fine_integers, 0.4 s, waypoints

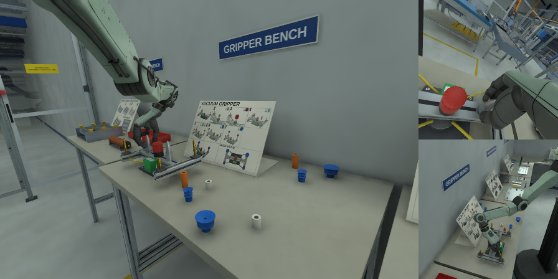R 638 232 952, 0 0 -100, -62 78 0, 22, tips 19 36 149, 31 77 150, 8 77 149, -13 49 79. Base. Camera -126 -319 1193, 92 31 -26, 30 -95 -7
63811,23214,95184,10349,-29651,-20,2223,1947,3559,14893,3067,7674,14963,778,7711,14946,-1324,4854,7919,0,0,0

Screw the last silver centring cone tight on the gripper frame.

63745,23203,95192,7045,-30601,-15,239,2240,6360,13898,2875,6467,14586,779,6536,14460,-1324,4854,7519,8,0,-4
